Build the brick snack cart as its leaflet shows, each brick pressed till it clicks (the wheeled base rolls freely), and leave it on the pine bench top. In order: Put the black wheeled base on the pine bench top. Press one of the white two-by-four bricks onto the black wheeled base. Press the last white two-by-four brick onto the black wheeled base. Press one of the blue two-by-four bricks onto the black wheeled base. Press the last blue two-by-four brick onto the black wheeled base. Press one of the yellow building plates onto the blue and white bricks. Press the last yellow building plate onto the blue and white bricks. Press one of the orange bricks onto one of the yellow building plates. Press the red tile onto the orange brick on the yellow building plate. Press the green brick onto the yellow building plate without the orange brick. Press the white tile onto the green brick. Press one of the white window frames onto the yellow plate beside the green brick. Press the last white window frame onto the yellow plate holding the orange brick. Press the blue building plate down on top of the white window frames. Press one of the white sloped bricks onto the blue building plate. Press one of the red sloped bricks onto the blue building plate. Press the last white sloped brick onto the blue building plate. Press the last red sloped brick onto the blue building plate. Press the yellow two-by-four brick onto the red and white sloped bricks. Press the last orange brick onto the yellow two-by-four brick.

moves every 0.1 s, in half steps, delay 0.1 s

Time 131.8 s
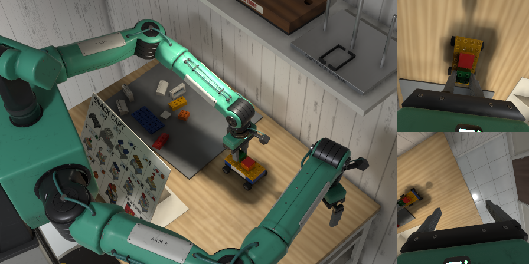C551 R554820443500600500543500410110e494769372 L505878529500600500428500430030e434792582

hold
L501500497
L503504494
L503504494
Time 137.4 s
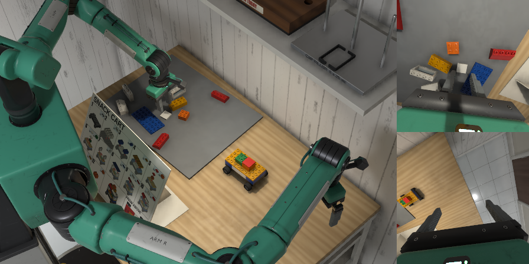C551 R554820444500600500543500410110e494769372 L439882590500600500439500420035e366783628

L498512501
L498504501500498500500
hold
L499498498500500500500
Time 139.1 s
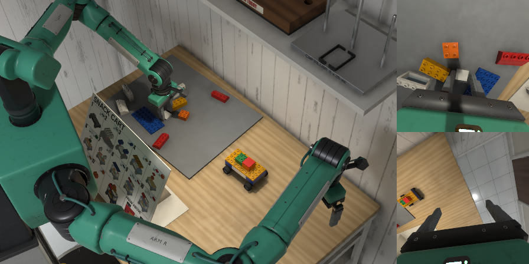C551 R554820444500600500543500410110e494769372 L439892590499600500440500420035e369788627

L497508499
hold
hold
L497498499500500500464
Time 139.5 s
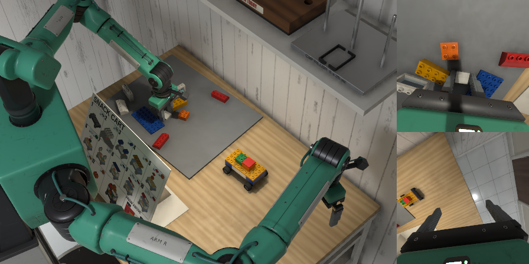C551 R554820444500600500543500410110e494769372 L439895590500600500440500420035e370789627

hold
hold
hold
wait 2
L503476498
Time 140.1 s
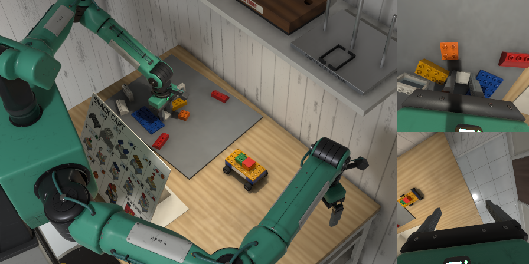C551 R554820444500600500543500410110e494769372 L439895590500600500440500420031e370789627

L511452491
L524438477500502500500e520476498
L538436461e542474493
L551440444500504500500e561478487
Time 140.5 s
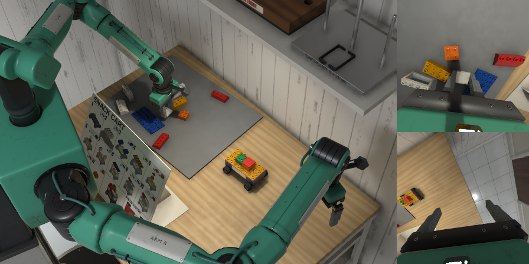C551 R554820444500600500543500410110e494769372 L441887588500600500440500420031e370786627

L562446434500504500500
L566454429500504500500
L570460425500504500500
L569466423500506500500
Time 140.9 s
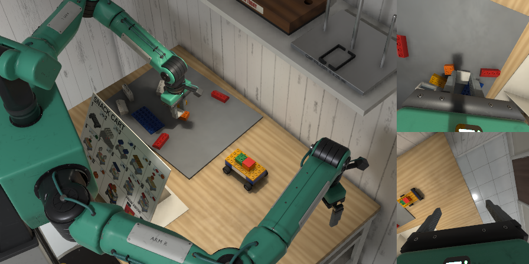C551 R554820444500600500543500410110e494769372 L454875575500600501437500422031e385782624

L570470425e588492456
L571472426499504498500e588494449
L571474426499506498500e583494447
L574478427499506498500
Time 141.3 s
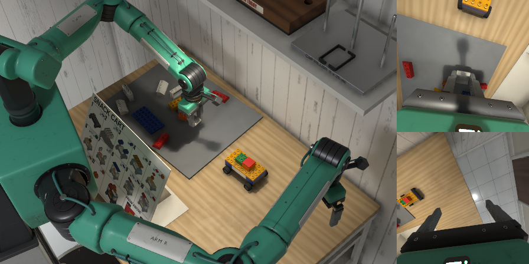C551 R554820444500600500543500410110e494769372 L470869559499600501435500424031e403781615

L578478430500504500500
L575484429500504500500
L571492426499506498500
L571496426e570512420
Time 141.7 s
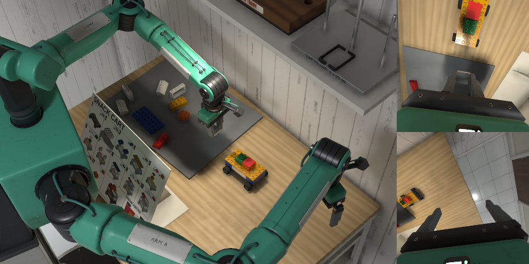C551 R554820443500600500543500410110e494769372 L489865542499600500432499427031e423782598

L570500429501504497500e567512415
L563510440501504497500e555518422
L548522455499504498500e540522437
L525532479e523526460
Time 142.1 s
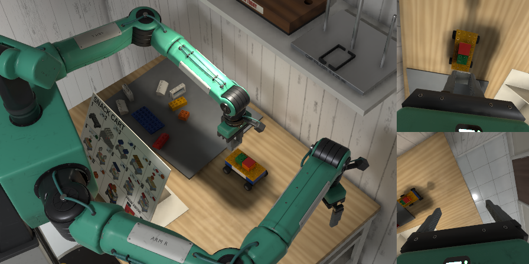C551 R554820443500600500543500410110e494769372 L504866528499600501429500429031e435785582

L505536497
L498528505
L497520502
L498514501
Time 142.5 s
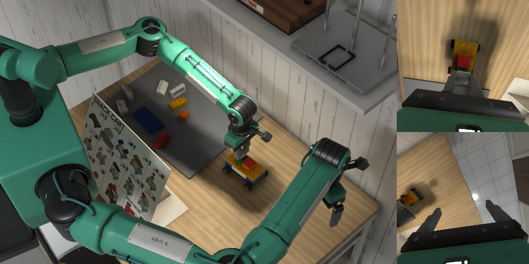C551 R554820444500600500543500410110e494769372 L506873527500600500429500430031e436789580

L499510503
hold
hold
hold
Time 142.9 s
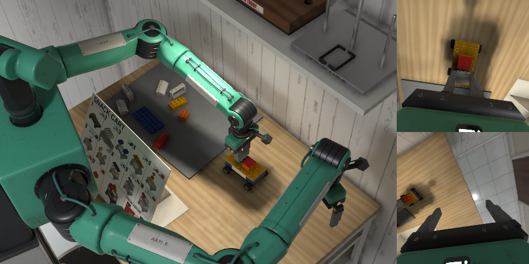C551 R554820443500600500543500410110e494769372 L506875527500600500429500430031e436790580

hold
hold
L497498502
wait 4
L496500500
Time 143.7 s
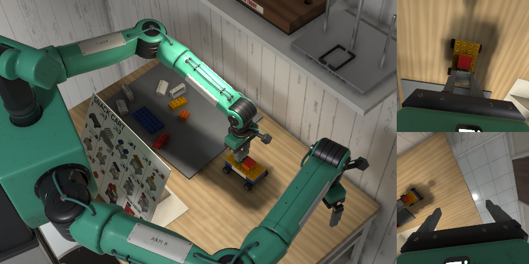C551 R554820443500600500543500410110e494769372 L506875527500600500429500430031e435790580

hold
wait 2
L500500500
L503504501
L502506499
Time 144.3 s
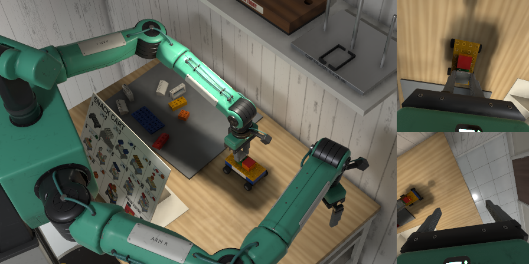C551 R554820443500600500543500410110e494769372 L506876527500600500429500430031e436791580

L501508497
L499506498
hold
hold
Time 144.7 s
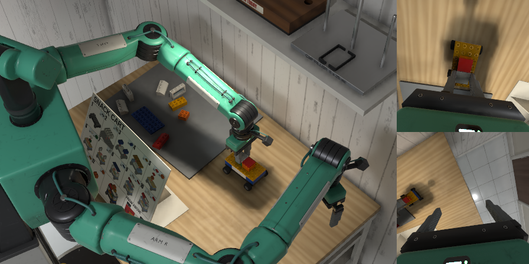C551 R554820443500600500543500410110e494769372 L507877526500600500429500430031e436792579

L498494501
L497488499
hold
L498496501
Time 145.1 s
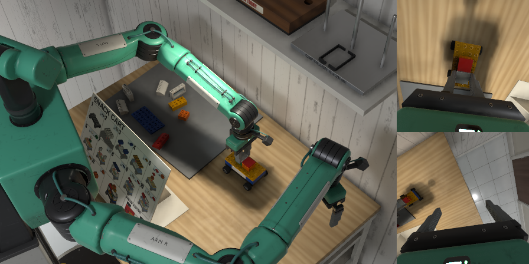C551 R554820443500600500543500410110e494769372 L507876526500600500429500430031e436791579

L500504500
L499506498
L499506498
hold
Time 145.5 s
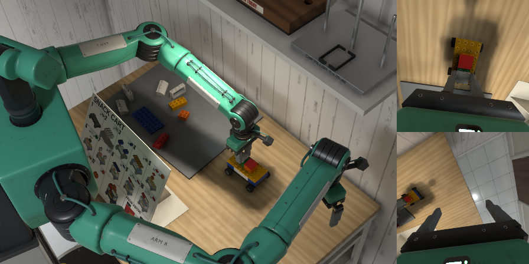C551 R554820443500600500543500410110e494769372 L507877526500600500429500430031e436792579

hold
hold
L497496502
L498492501
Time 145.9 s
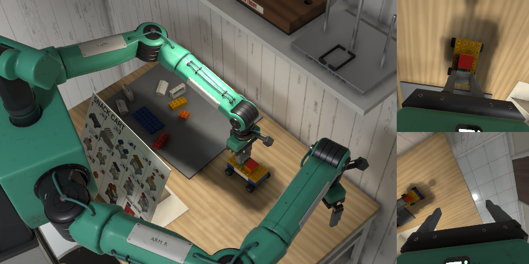C551 R554820443500600500543500410110e494769372 L507877526500600500429500430031e436792579

L501492497
L502496495
L502502495
L500506496
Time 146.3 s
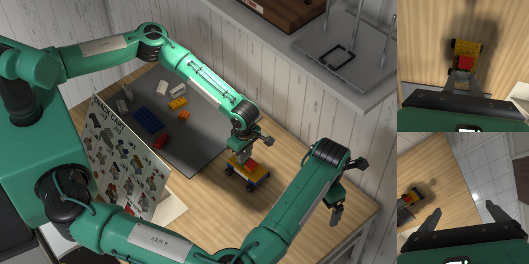C551 R554820443500600500543500410110e494769372 L508876525500600500429500430031e437791578

L499506498
L498504501
hold
hold
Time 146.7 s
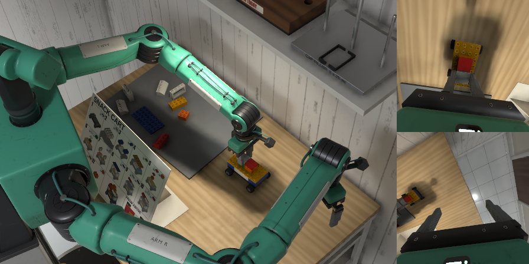C551 R554820443500600500543500410110e494769372 L509877525500600500429500430031e437792577

L498496501
L498490501
L498486501
L497486502
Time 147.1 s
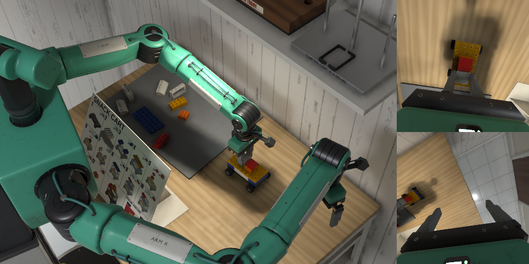C551 R554820444500600500543500410110e494769372 L509876525500600500429500430031e437792577

L495492503
L493496504
hold
L496500505
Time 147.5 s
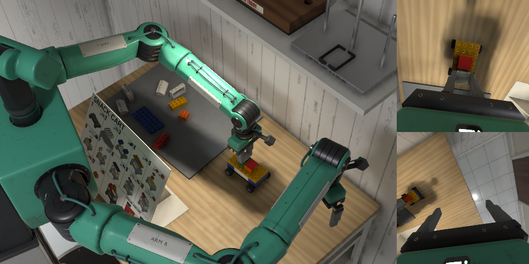C551 R554820443500600500543500410110e494769372 L508875525500600500429500430031e437791578

Le504496495
hold
hold
hold
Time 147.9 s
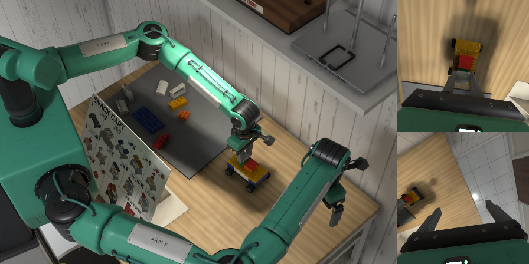C551 R554820443500600500543500410110e494769372 L508875525500600500429500430031e437790578

hold
L501502497
L502506495
L502510495
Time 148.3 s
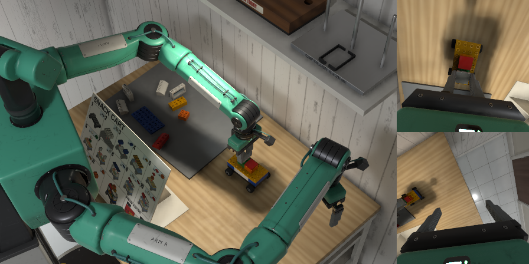C551 R554820444500600500543500410110e494769372 L509876525500600500429500430031e437790578

L500508496
L498506497
hold
hold
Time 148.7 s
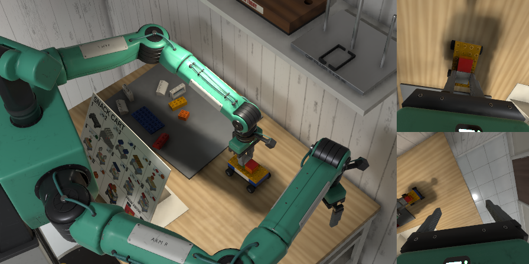C551 R554820443500600500543500410110e494769372 L509877524500600500429500430031e438792576

L496506500
L496510500
L494514501
L494518501
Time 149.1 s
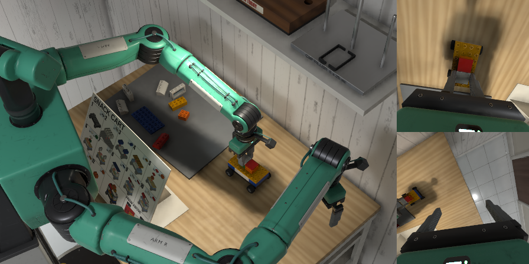C551 R554820443500600500543500410110e494769372 L509878524500600500429500430031e438792576

L496518500
L496520500
hold
hold
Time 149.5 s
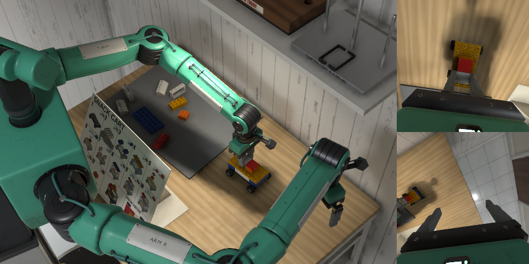C551 R554820443500600500543500410110e494769372 L509878524500600500429500430031e438793575

L495510503
L495500503501500502515
L497498502501500502509
L497496502
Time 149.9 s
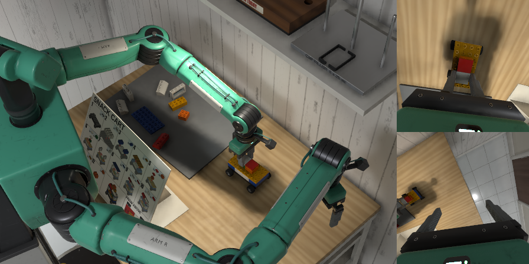C551 R554820444500600500543500410110e494769372 L509878524500600501429500430042e438793576

hold
hold
hold
hold
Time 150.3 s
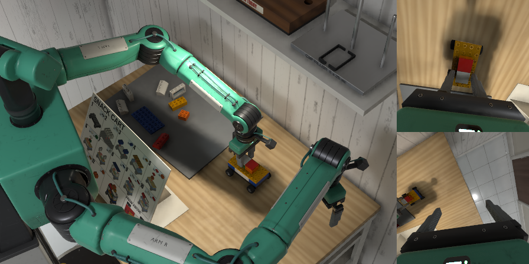C551 R554820443500600500543500410110e494769372 L509878524499600501429500430040e438792576

hold
hold
L496488500
L495478503
L489470513
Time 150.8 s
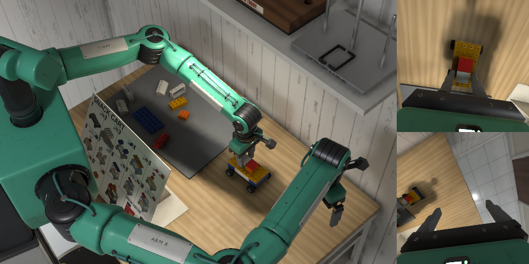C551 R554820443500600500543500410110e494769372 L509877524499600501429500430040e438792576

L479466528
L465466552e474474551
L455472571500502500534e461474565
L447478582e454482569
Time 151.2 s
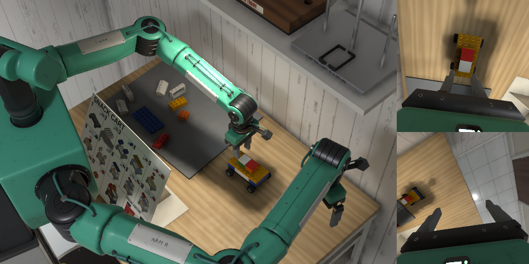C551 R554820443500600500543500410110e494769372 L505871530500600501429500430040e434787584

L445484586500502500500e446484571
L442490589500502500500e442490569
L442494594500502500500e437492567
L438494594498502501500e431488566
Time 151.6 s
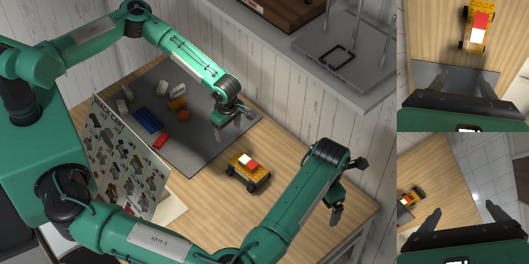C551 R554820443500600500543500410110e494769372 L492867550500600501428501431074e418782603

L436494590498502501500
L436496590501502502500
L439498593501502502500
L438502594500502500500e424494544
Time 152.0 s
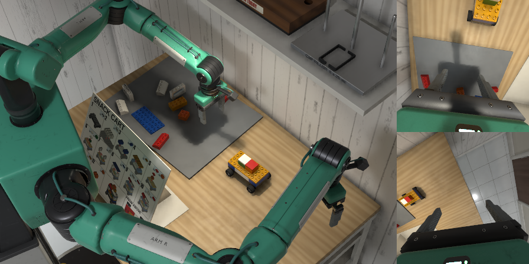C551 R554820444500600500543500410110e494769372 L479867570500600500427500432074e401781616

Re503496505 L437506592500502500500e425494542
L438510589500504500500e430496534
L439514589
L445510590
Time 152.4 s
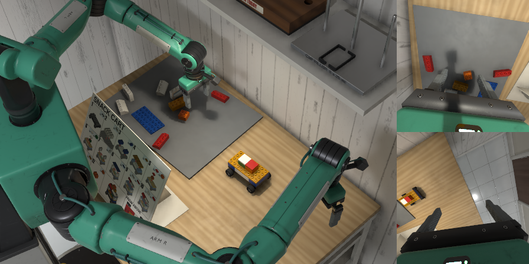C551 R554820443500600500543500410110e494769372 L468868587500600500425500434074e388780622

L441516588501502502500
L441520588e436500517
L444522584500502500500
L452524570
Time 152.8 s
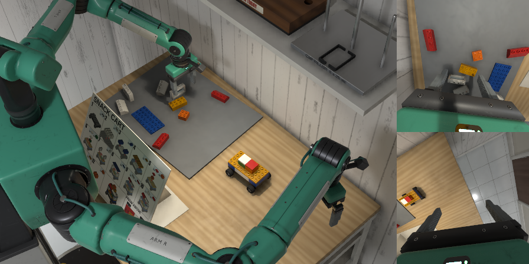C551 R554820444500600500543500410110e494769372 L455872606499600500424500435074e372780627

L460530552
L478530526
L492530507
L499524498
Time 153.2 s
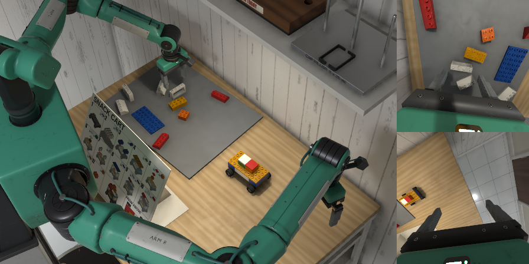C551 R554820444500600500543500410110e494768372 L447879617500600500424500435074e365783628

L499512498
L497504499
hold
hold
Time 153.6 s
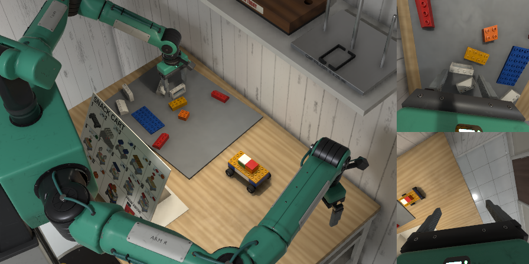C551 R554820444500600500543500410110e494768372 L447882617500600500424500435074e365784628

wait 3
L499498498
L500498496
hold
hold
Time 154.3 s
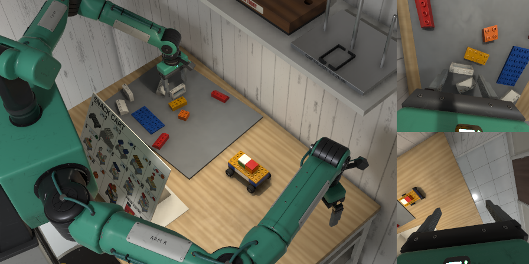C551 R554820444500600500543500410110e494768372 L447882617500600500424500435074e365784628

hold
L504508500
L509516500
L506518499
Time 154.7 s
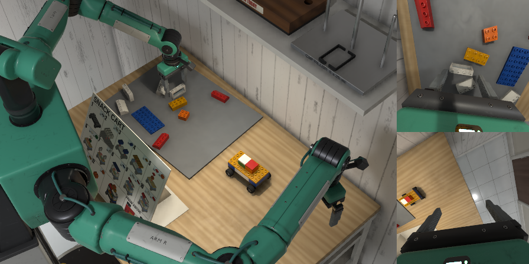C551 R554820444500600500543500410110e494768372 L448882617500600500424500435074e366784628

L502516499e514502497
L500516500
L500518500
L500516500
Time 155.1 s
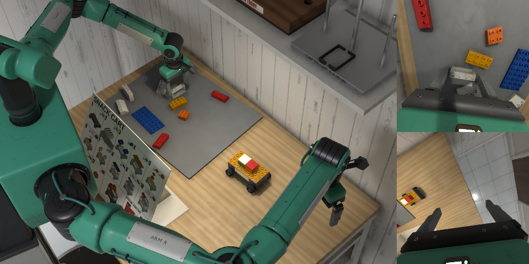C551 R554820444500600500543500410110e494768372 L449887617499600500424500435074e369785628

L500510500
hold
hold
L497496499502500499460
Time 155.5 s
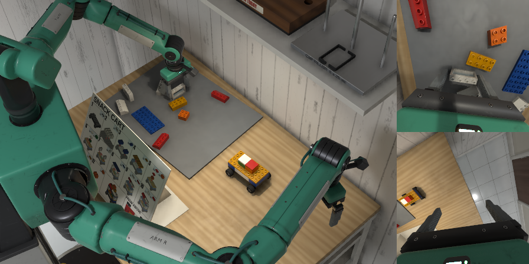C551 R554820444500600500543500410110e494768372 L449889617499600500424500435074e370787627

L497498499502500499460
L497498499500500500460
L499498498500500500490
L499498498500500500490
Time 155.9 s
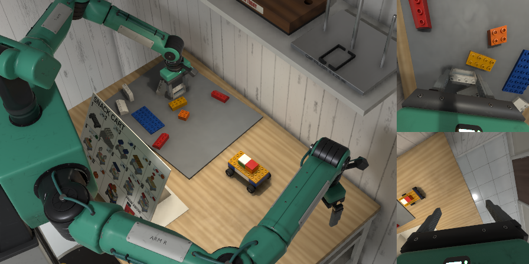C551 R554820444500600500543500410110e494768372 L449889617500600501424500435062e370787627

L499498498500500500490
hold
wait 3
L502476495
L508452486
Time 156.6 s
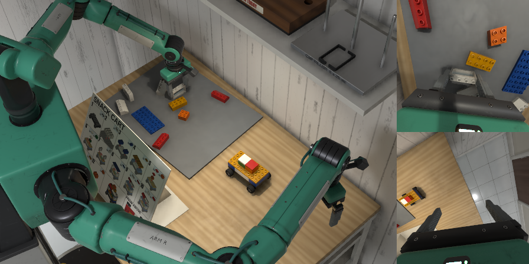C551 R554820444500600500543500410110e494768372 L449889617500600501424500435062e370787627

L522436465
L533436443
L542440427e547480490
L547446417500498500500e558480486
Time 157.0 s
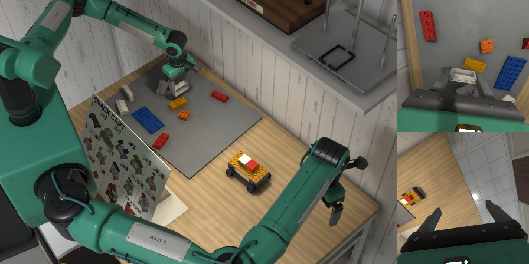C551 R554820444500600500543500410110e494768372 L454878610500600501424500435062e371783627

L551460410e569488480
L555468405500498500500e575496474
L559472404e581494469
L556476403498498501500e583498463
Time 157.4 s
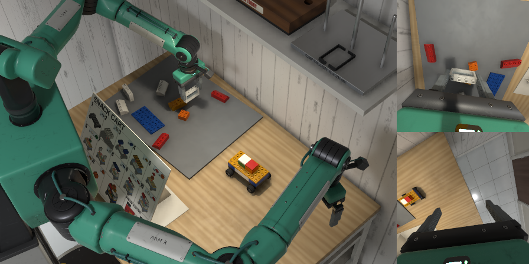C551 R554820444500600500543500410110e494768372 L465869592500600501425500434062e385780624

L553478402e582498459
L554480399499498498500e582496454
L551486398
L553486402500498500500
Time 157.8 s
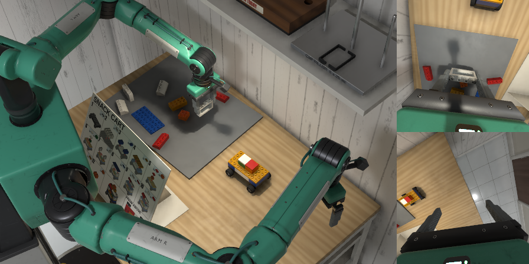C551 R554820444500600500543500410110e494769372 L479864568500600500426500433062e406779613

L559492404500496500500
L560500405e579512429
L558502402499498498500e576512423
L556504403e572516419
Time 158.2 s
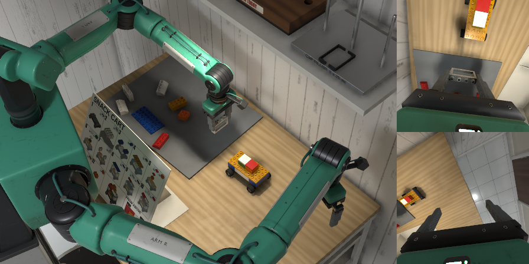C551 R554820444500600500543500410110e494768372 L492863547499600501427500431062e423781598

L543514417499498498500e560524426
L531524437e544526439
L515534469e524524464
L502536492
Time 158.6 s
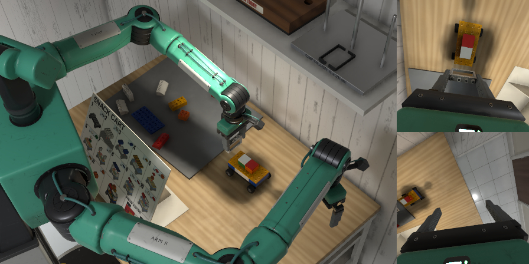C551 R554820443500600500543500410110e494768372 L501866532499600500428500431062e431784588

L497530502
L497518504
L497510504
L497506502
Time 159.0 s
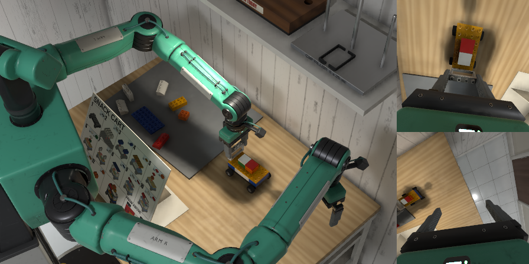C551 R554820444500600500543500410110e494768372 L502873531500600500428500431062e432787586

L497504502
L497500502
hold
hold
